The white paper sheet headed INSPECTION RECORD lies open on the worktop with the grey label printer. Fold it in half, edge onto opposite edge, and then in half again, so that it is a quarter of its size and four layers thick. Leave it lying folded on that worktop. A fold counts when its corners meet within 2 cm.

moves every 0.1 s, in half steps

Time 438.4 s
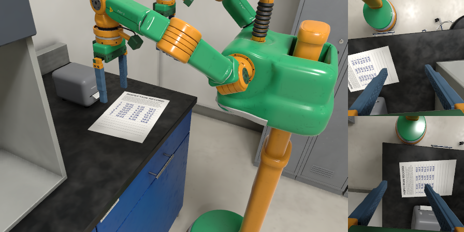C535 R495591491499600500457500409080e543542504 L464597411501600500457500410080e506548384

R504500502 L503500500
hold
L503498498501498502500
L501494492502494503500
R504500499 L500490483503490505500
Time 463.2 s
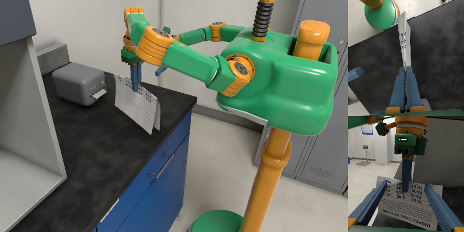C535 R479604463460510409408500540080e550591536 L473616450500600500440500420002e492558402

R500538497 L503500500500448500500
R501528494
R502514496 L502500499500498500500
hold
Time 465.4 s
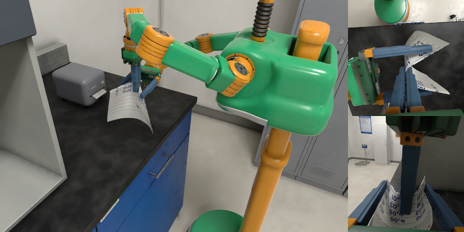C535 R468611439461510409408500540080e536597519 L473616450500600500461500408002e492558402

R499498491
R499498491501500502493
R500498493
R501498494500500500493
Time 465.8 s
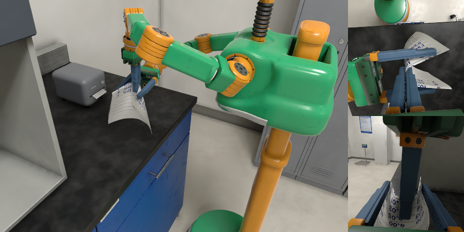C535 R467611437461510409408500540067e535597518 L473616450500600500461500408002e492558402

R502498496
R502498496500500500493
R502498496
R502498496498500501493
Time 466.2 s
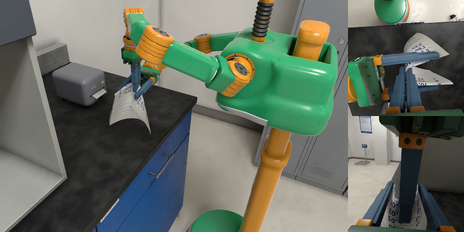C535 R467611436461510409408500540054e534597517 L473616450500600500461500408002e492558402

hold
R502498499500500500493
hold
R503498500500500500493
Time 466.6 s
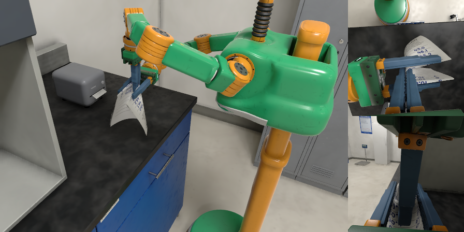C535 R467611436461510409408500540040e534597516 L473616450500600500461500408002e492558402

hold
R504500502500500500493
hold
R504500502500500500490
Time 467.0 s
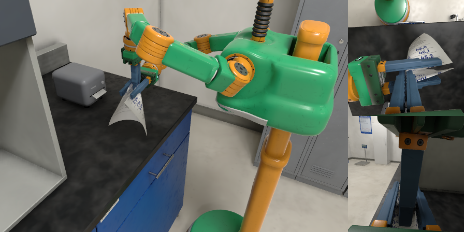C535 R467611436461510409408500540028e534597516 L473616450500600500461500408002e492558402

hold
R504498502500500500505
hold
hold
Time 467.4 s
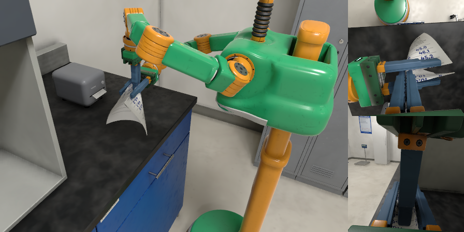C535 R467611436461510409408500540028e534597516 L473616450500600500461500408002e492558402

hold
hold
R505500504500500500540 L503498500500500500490
R509500509500500500540
R509500513500500500531
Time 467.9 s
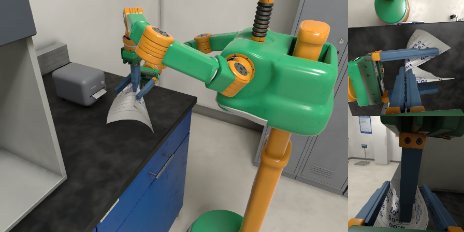C535 R467611437460510409408501540078e534597517 L473616450501600500461500408002e492558402

R510500517
R514500522
R515500528e512498521
R516500533e515494524 L503500500
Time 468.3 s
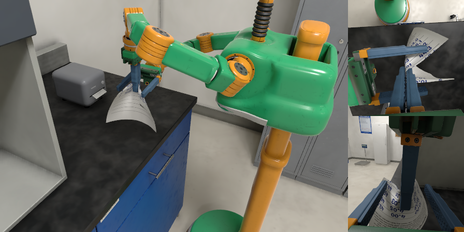C535 R469611441460510409408501540080e537597521 L473616450501600500461500408002e492558402

R517500534e514496522
R519500533e516498523
R519502533e518500522
R519502533e517500520 L503500500499500498500
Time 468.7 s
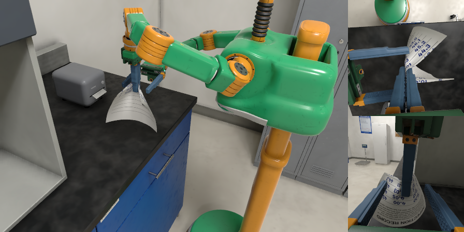C535 R473611449460510409408501540080e541596527 L473616450501600500461500408002e492558402

R519500533 L503500500497500495500
R517500530 L503500500495500493500
R513500525 L503500500498500494500
R508502514
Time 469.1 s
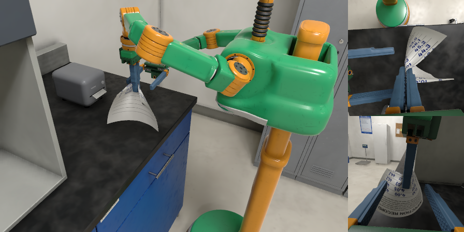C535 R475611455460510409408501540080e544596531 L473616450505600498461500408002e492558404

R505500504
hold
hold
R494500477 L503500500499500498500
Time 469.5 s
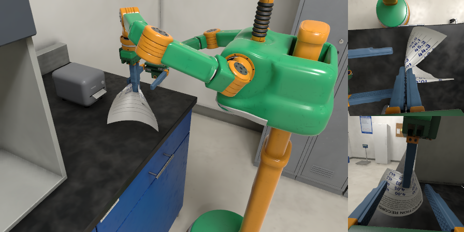C535 R475612455460510409408501540080e545596531 L473616450505600498461500408002e492558404

R483502456
R479502446
R479500446
R481498450
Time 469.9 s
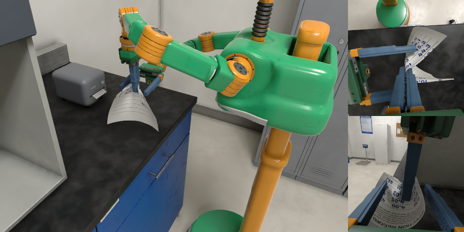C535 R471612445461510409408501539080e539597524 L473616450506600498460500408002e492559405

R484498457 L504498499
R493498476
hold
hold
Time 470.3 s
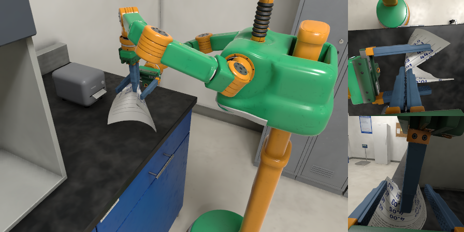C535 R468612439461510409408501540080e536597519 L473616450506600498460500408002e492558405

hold
R503500500
hold
R502500496500500503493
R500498493
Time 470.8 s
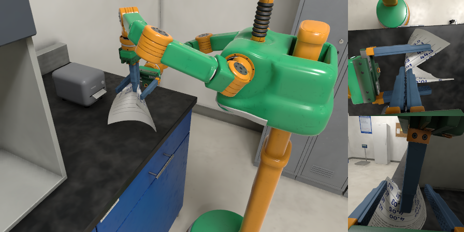C535 R468612439460510409408500540074e536597519 L473616450506600498460500408002e492559405

R499498491500500500493
R500498493
R501500494500500500493
R501500494
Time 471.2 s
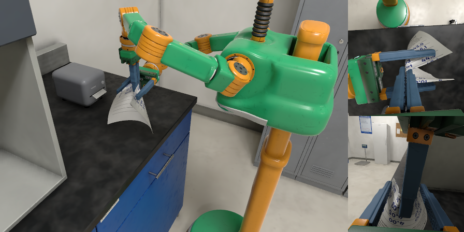C535 R467612437461510409408500540060e535597517 L473616450506600498460500408002e492559405

R501498494500500500493
R502498496
R502498499500500500493
R502500499
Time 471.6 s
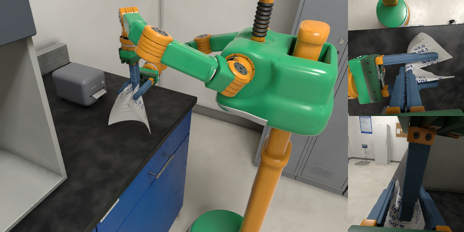C535 R467612436461510409408500539046e534597517 L473616450506600498460500408002e492559405

R502500499500500500493
hold
R504498499500500500493
hold
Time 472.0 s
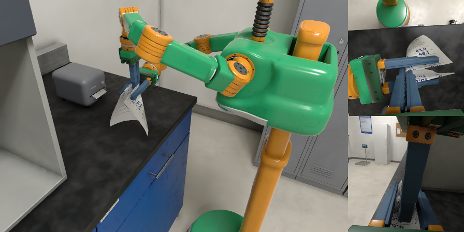C535 R467612436461510409408500539032e534597516 L473616450506600498460500408002e492559405

R503498500501500502494
hold
hold
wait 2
L504500502500500500512
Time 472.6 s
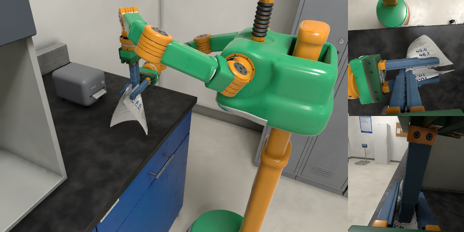C535 R467612436461510409408500539027e534597516 L473616450506600498461500408002e492558405

hold
hold
R506500501500500500503
L502490499e503490505
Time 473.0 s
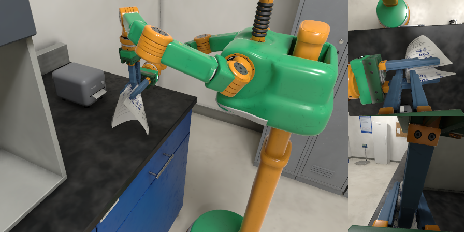C535 R467612436461510409408500539027e534597516 L473616450506600498461500408014e492559405

L502474499
R503498500498500501497 L501456502
L501442502
L501448502
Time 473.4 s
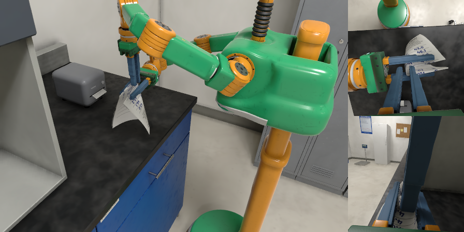C535 R467612436461510409408500539026e534597516 L473608450506600498461501408014e493555406

hold
L504494502
hold
R503500500500500500503
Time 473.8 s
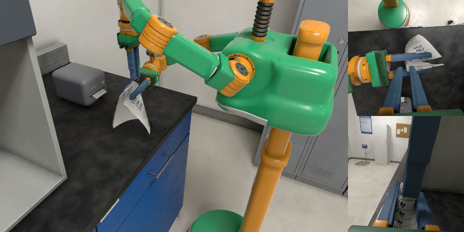C535 R467612436461510409408500539026e534597516 L473604450506600498461501408014e494554407

hold
hold
R506498501500500500497
hold
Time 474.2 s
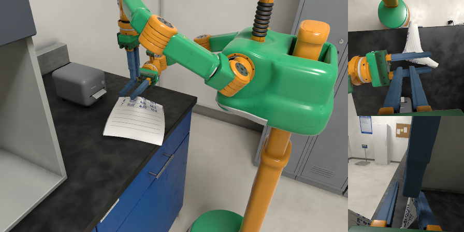C535 R467612436461510409408500539028e534597516 L473604450506600498461501408014e494554407

hold
hold
hold
hold
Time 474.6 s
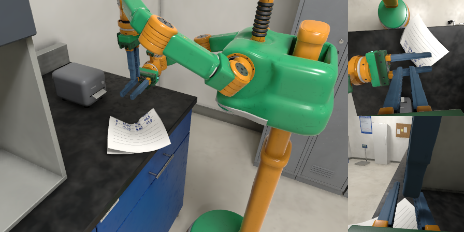C535 R467612436461510409408500539026e534597516 L473604450506600498461501408014e494554407

hold
R503500500500500500503
hold
hold
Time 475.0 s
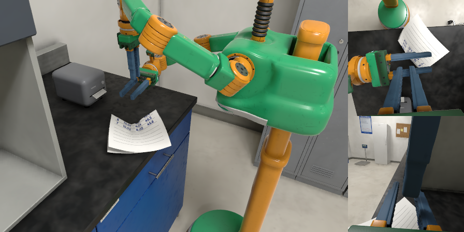C535 R467612436461510409408500539029e534597516 L473604450506600498461501408014e494554407

hold
hold
R526500536501506492511 L506470501502486506540
R546502568502512482500 L510444500503472510540
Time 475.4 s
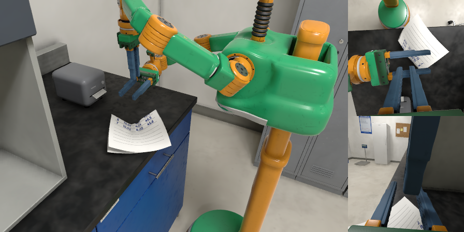C535 R468612438460511409409502541040e536597519 L473602450505600499464501407015e495553407

R558504581500516473500 L514442502501464509540
R557508572499518468500 L511458502501462504540
R546512553498520467500 L506474501501460502525
R533512533497520465500 L502482499500460500500
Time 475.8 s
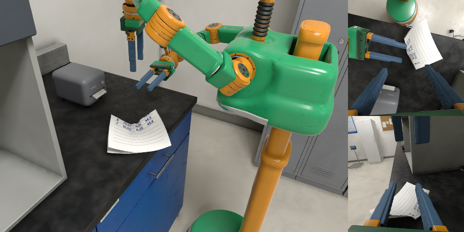C535 R479614453451520416418520553040e547590534 L474593450500600500490500400080e497548407

R526514516497520465500 L502488499500462500500e510486510
R522514506496520466500 L504488499500462500500
R521514502494522467500 L507490500500462500500
R521514502492522469500 L507490500500462500500
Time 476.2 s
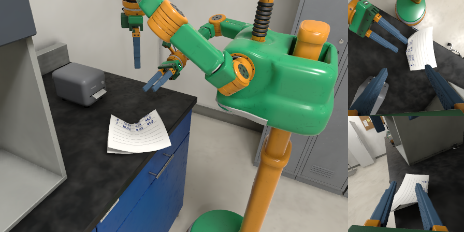C535 R483617455444530423434541564040e549583537 L475590450500600500518500402080e499546408

R520514500492524469500 L504492499500462500500
R519516499492524469500 L503492500500462500500
R518516497492524471500e497500500 L503494500500462500500
R516516498490524473500e497504495 L503494500500462500500
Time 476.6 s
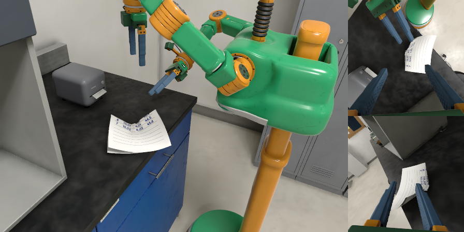C535 R487620455439538430454555570040e549580537 L475589451501600500542500409080e500545409

R518518497490524473500e492506496 L504496499500462500500
R517518496490526473500e489510491 L504496499500462500500
R515518494489526471500 L503496500501462502500
R515516494487526472500 L503498500501462502500
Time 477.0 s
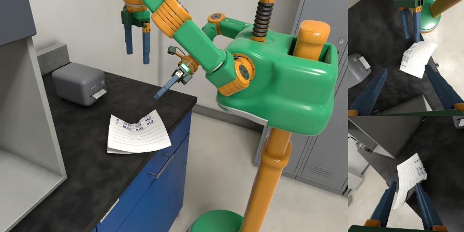C535 R490624455435547440484568571040e547582536 L475588451500600500568500427080e501544410

R515516497487528475500 L503498500500462500500
R515518497488528477500 L504498499500462500500
R514518495488528477500 L504498499500462500500
R515518494487528475500 L503500500500466500500e506494505
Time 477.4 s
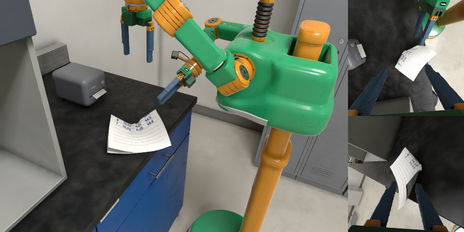C535 R492628454433554449511575565040e544587533 L475587451500600500586500449080e502543410

R515516494485528476500 L502500499500478500500
R515516494486530478500
R515518494486530478500
R513518493488528479500
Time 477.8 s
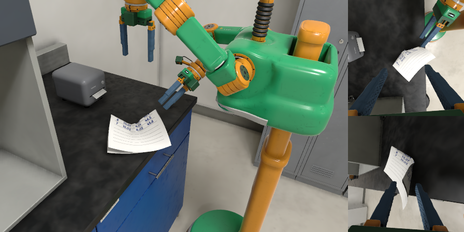C535 R495631453433561457537577552040e541591528 L475587451500600500590500457080e503542410

R508510497492518489500
R504504499 L503500500
R504500499500500500500
hold
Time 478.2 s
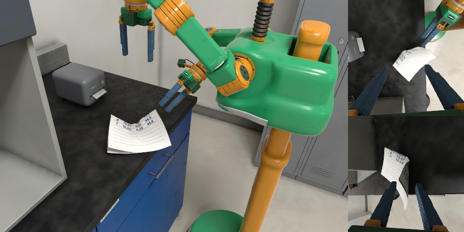C535 R496633453433563461545577546040e540594526 L475587451500600500590500457080e503542410

hold
R499492498514498495500
R498486497527496490500
R497484495534494486500
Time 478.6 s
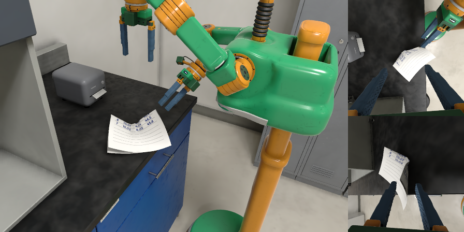C535 R496631452436569466546570554040e536588523 L475587451500600500590500457080e503542410

R495486493533494484500
R490488493530492483500
R486494490527492486500
R480510490516496491500
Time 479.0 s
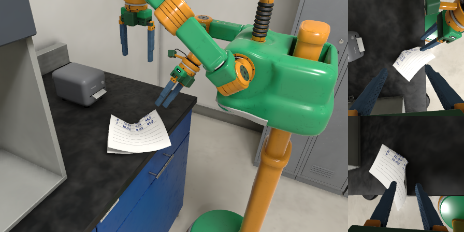C535 R493629451446582480550550570040e530578513 L475587451500600500590500457080e503542410

R479528491505498497500
R481536494
R485532496
R492520499
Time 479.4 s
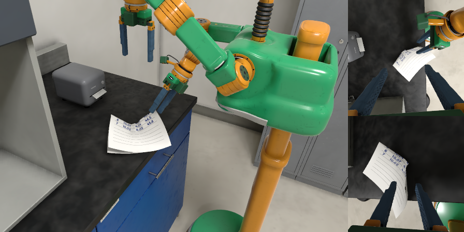C535 R489636449448583482551547572040e528581509 L475587451500600500590500457080e503542410

hold
hold
hold
R503500500500500500460
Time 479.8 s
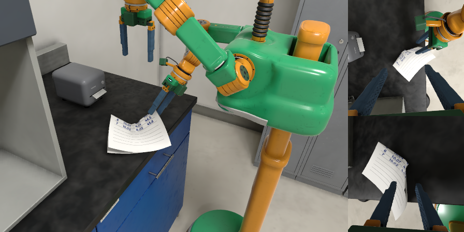C535 R488637449448583481550548572040e528582509 L475587451500600500590500457080e503542410

hold
hold
hold
hold
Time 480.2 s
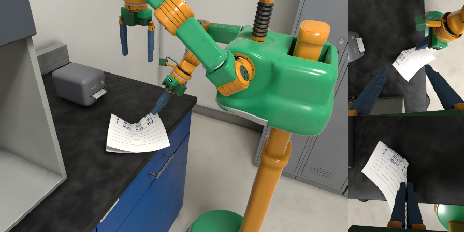C535 R488637449448583482551548572002e528582509 L475587451500600500590500457080e503542410

hold
Re500490497
Re500462493
R504498499e501438487
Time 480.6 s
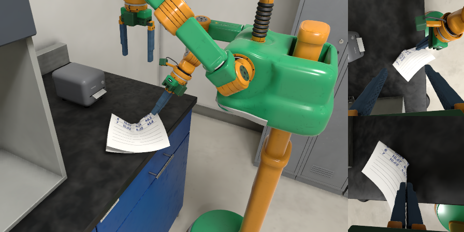C535 R488637449447583482551548572002e528578509 L475587451500600500590500457080e503542410

Re504428478
R503498500e507426473
Re512428465
Re517432458
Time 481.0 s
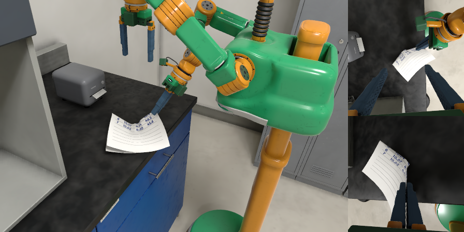C535 R488637448447583482551548572002e530563503 L475587451500600500590500457080e503542410

R503500500500498500500e521436453
Re523444446
R504492502e525450450
R501474504e528456470
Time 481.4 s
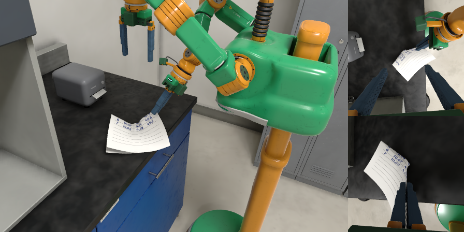C535 R488635449447583481550548572002e535551493 L475587451500600500590500457080e503542410

R497454507501498502500e529462492
R493444507502494503500e527468510
R491444509505486507500e523474518
R490456510505476511500
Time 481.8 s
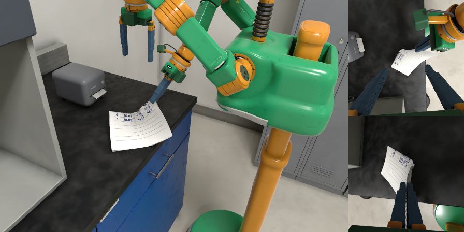C535 R486624450447582479544548576002e541544493 L475587451500600500590500457080e503542410

R491468509508470514500
R493478510510468517500
R494482509510468517500
R494484509510466517500
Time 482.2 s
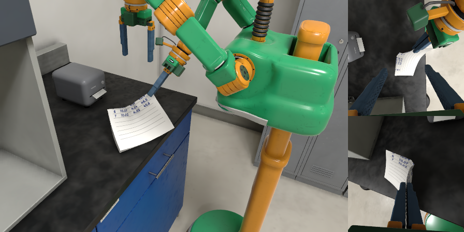C535 R484620452443578473522546586002e543542499 L475587451500600500590500457080e503542410

R495486511510466517500
R497488512508468519500
R495488511508468519500
R495488511508468519500
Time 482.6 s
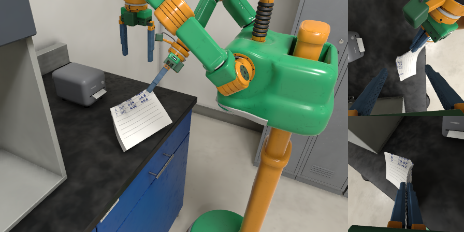C535 R483617453441572463495542591002e544543506 L475587451500600500590500457080e503542410

R494488512508470519500
R492488513507470520500
R492488513507468520500
R492488516505468521500
